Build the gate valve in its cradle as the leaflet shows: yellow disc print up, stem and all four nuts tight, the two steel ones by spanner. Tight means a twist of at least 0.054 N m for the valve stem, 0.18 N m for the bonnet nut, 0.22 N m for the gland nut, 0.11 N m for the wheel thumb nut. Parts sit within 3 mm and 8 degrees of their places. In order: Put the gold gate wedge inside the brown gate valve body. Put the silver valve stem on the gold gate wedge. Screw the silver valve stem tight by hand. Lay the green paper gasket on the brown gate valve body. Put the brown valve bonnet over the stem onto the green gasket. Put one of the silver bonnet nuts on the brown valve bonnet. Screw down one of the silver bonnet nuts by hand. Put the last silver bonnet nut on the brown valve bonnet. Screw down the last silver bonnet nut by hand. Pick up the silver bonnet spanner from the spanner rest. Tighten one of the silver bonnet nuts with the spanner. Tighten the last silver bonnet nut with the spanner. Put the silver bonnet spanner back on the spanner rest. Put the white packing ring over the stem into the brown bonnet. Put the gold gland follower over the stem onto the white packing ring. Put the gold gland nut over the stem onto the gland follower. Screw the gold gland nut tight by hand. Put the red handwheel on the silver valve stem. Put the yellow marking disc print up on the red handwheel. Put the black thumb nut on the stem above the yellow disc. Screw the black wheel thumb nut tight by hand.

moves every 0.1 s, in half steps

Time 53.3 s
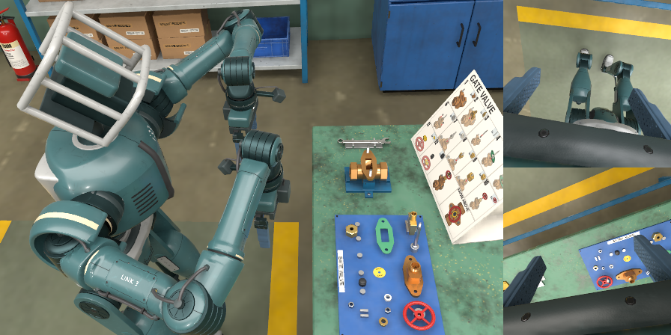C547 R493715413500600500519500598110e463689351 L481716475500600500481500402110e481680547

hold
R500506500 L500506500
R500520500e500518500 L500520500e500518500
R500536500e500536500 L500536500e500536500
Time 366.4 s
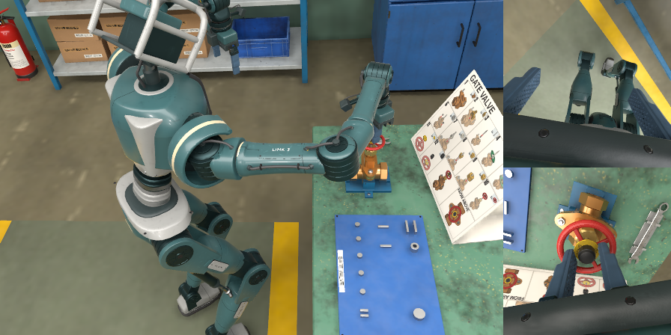C547 R565755514500600500457500590028e533703447 L461730582500600500554500416110e411694635

R500500500500500500472
hold
hold
hold
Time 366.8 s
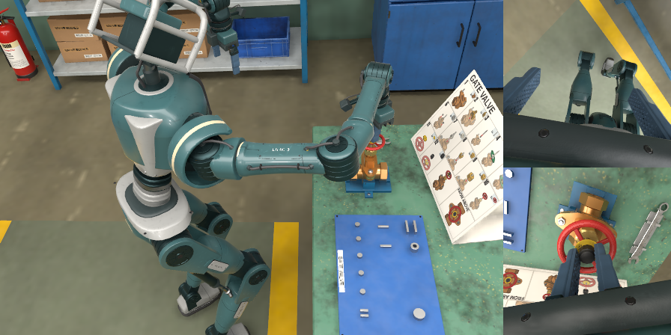C547 R565755514500600500457500590019e533703447 L461730582500600500554500416110e411694635

R500500500500508500500
R500500500500544500500
R500500500500584500500e498492498
R500500500500604500500
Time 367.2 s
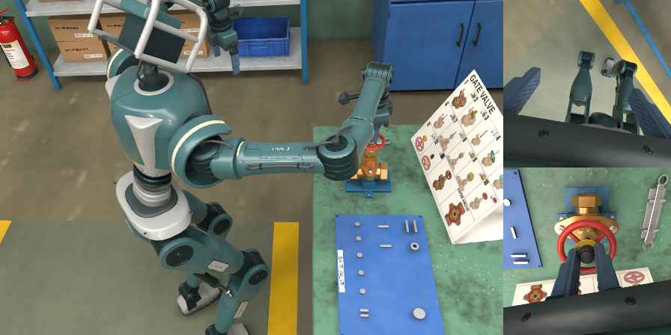C547 R565755514500600500497500600019e533703446 L461730582500600500554500416110e411694635

R500500500500608500500
R500500500500608500500
R500502502500608500500e498492500
R500502502500608500500
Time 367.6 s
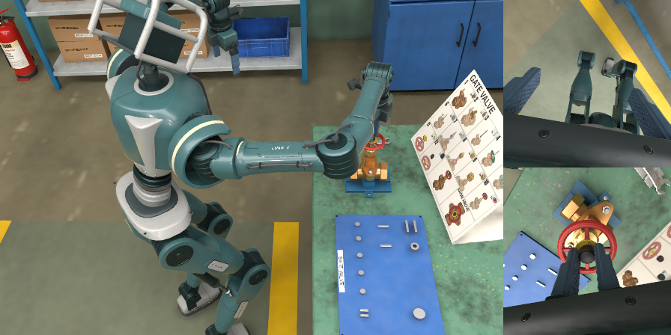C547 R565755514500600500571500571019e532702447 L461730582500600500554500416110e411694635

R500500500500608500500
R500500500500608500500
R500500500500608500500
R500500500500608500500e498490500
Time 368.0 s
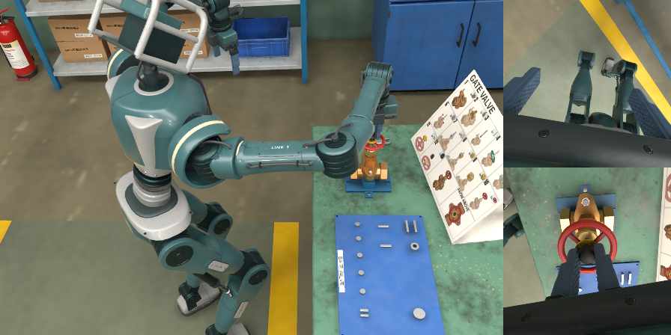C547 R565755515500600500600500498019e532701447 L461730582500600500554500416110e411694635

R500500502500606500500
R500500500500606500500
R500500500500608500500
R498500500500608500500
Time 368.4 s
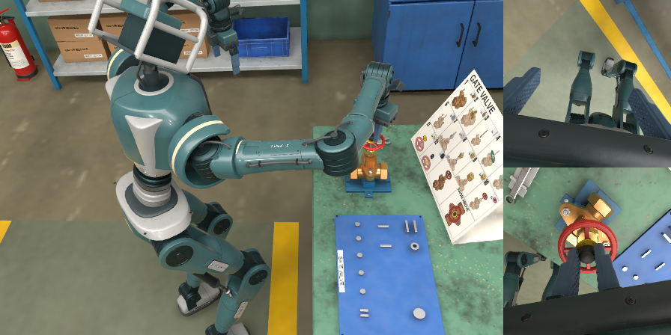C547 R565755515500600500568500427019e532700447 L461730582500600500554500416110e411694635

R500502500500608500500e498490500
R500502500500608500500
R500502500500608500500
R498502500500608500500
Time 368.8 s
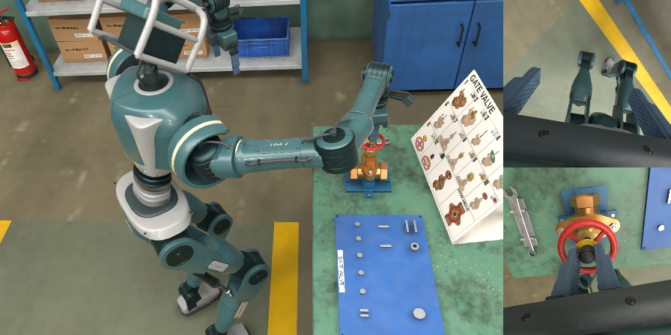C547 R566755514500600500494500400019e532698447 L461730582500600500554500416110e411694635

R498500500500608500500
R498500500500608500500
R500500500500608500500e498488502
R500500502500608500500
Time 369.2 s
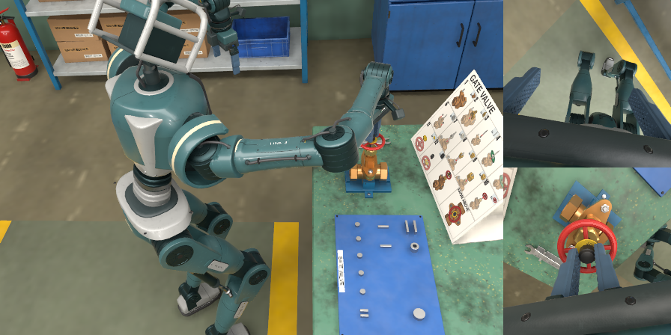C547 R566755514500600500424500435019e532697447 L461730582500600500554500416110e411694635

R500502502500600500500
R500502502500564500500
hold
hold
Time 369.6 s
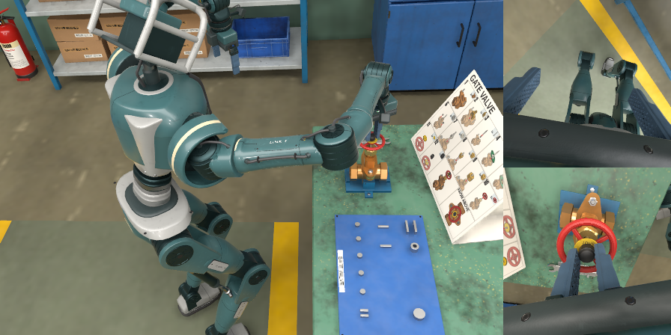C547 R565755514500600500406500467019e532696448 L461730582500600500554500416110e411694635

hold
R500502498500502500515
R500502498500504500513
hold
hold
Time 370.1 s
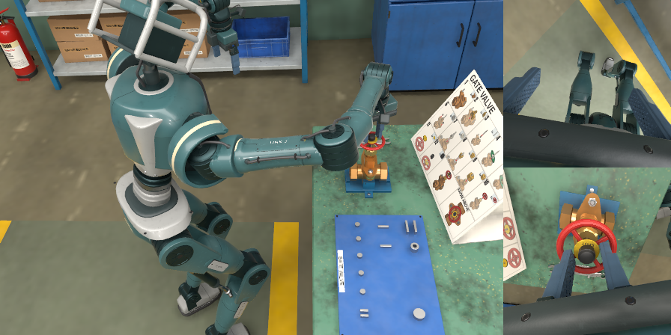C547 R565756514500600500405500468032e531696447 L461730582500600500554500416110e411694635

hold
hold
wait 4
R502484502
R502464500
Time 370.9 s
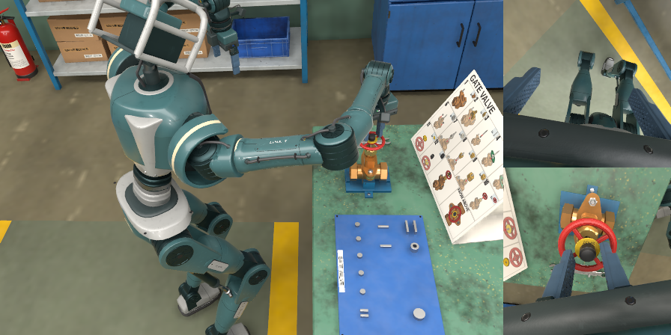C547 R566753514500600500405500469032e531696447 L461730582500600500554500416110e411694635

R498448496
R492444488
R481450469
R468462451500500500528
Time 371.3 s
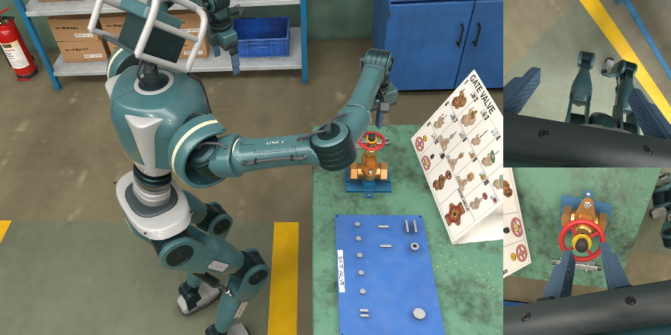C547 R563742509500600500405500469034e530692444 L461730582500600500554500416110e411694635

R460472441
R456478440e472500435
R456480438e468502433
R456480436
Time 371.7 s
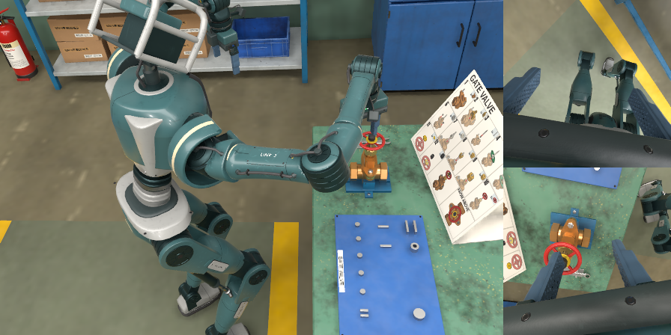C547 R554737496501600500405501468060e524692430 L461730582500600500554500416110e411694635

R458482435
R462484441
R470486453
R479490467
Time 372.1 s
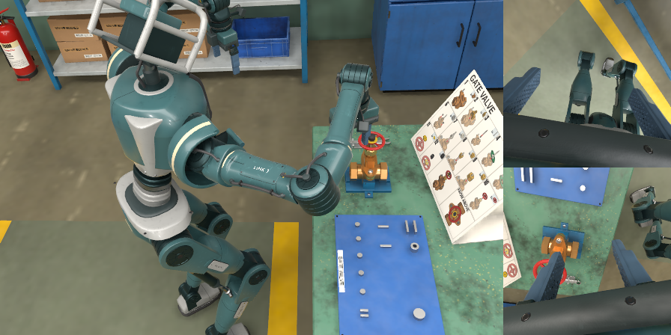C547 R546734484501600500405501468060e518696418 L461730582500600500554500416110e411694635

R489496484
hold
hold
hold
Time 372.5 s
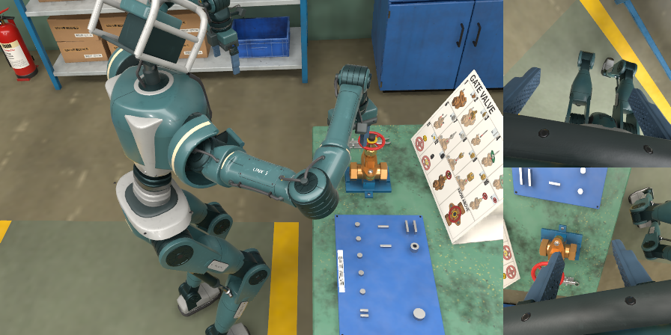C547 R545734483500600500405500468060e517697416 L461730582500600500554500416110e411694635

hold
hold
hold
hold
